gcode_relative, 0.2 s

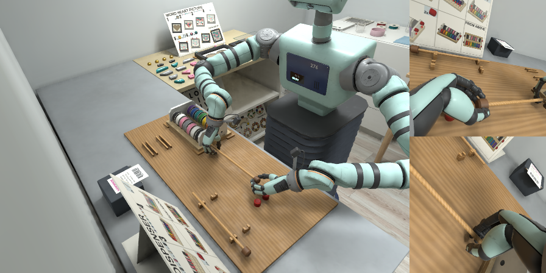R 524 -64 31, -34 0 -94, 94 0 -34, 9, tips 13 28 104, 20 49 106, 5 49 105. L 527 156 51, -12 -87 -47, -96 -1 26, 15, tips 13 -26 104, 20 -53 105, 5 -54 105. Base. Camera 985 545 704, -44 -65 -62, -80 60 -6

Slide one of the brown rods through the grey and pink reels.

T1 G91 G1 X0.0 Y0.0 Z0.0 A0.0 B0.0 C0.0 S5.3
T1 M100 (thumb) 0.1 2.9 -0.6
T1 M100 (index) 0.0 -1.3 -0.5
T1 M100 (middle) 0.0 -1.1 -0.5
T2 G91 G1 X0.0 Y0.0 Z0.0 A0.0 B0.0 C0.0 S0.0
